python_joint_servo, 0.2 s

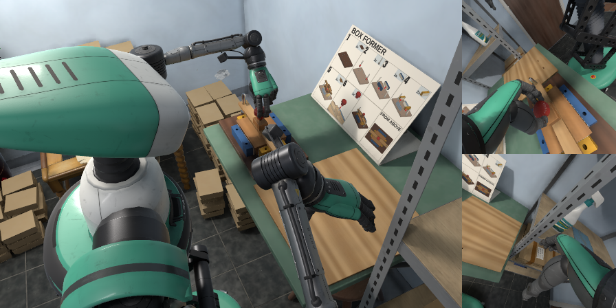R joints 83 45 -53 135 66 -111 75, 380 -104 1140, 0 0 -100, 100 0 0, 96, tips 15 -12 123, 21 106 124, 4 106 125, -13 107 122, -28 104 102. L joints 27 81 -25 77 118 -89 -94, 394 483 946, -1 1 -100, -10 99 1, 30, tips 15 -25 124, 24 -70 125, 6 -71 125, -10 -43 56, -22 -42 51. Torso joints 289. Base. Camera 165 -477 1743, 9 70 -71, 98 -20 -8
right.servo_j([1.453, 0.784, -0.919, 2.361, 1.151, -1.946, 1.303])
right.gripper.move(0.096)
right.move_thumb(0.015, -0.012, 0.123)
right.move_index(0.021, 0.106, 0.124)
right.move_middle(0.004, 0.106, 0.125)
right.move_ring(-0.013, 0.107, 0.122)
right.move_little(-0.028, 0.104, 0.102)
left.servo_j([0.475, 1.409, -0.429, 1.345, 2.066, -1.558, -1.645])
left.gripper.move(0.030)
left.move_thumb(0.015, -0.025, 0.124)
left.move_index(0.024, -0.070, 0.125)
left.move_middle(0.006, -0.071, 0.125)
left.move_ring(-0.010, -0.043, 0.056)
left.move_little(-0.022, -0.042, 0.051)
torso.move(0.289)
base.move(0.000, 0.000, 0.000)

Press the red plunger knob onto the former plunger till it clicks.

left.servo_j([0.464, 1.396, -0.434, 1.337, 2.059, -1.544, -1.659])
left.gripper.move(0.016)
left.move_thumb(0.016, -0.048, 0.117)
left.move_index(0.022, -0.059, 0.122)
left.move_middle(0.006, -0.059, 0.121)
left.move_ring(-0.011, -0.043, 0.056)
left.move_little(-0.021, -0.042, 0.051)
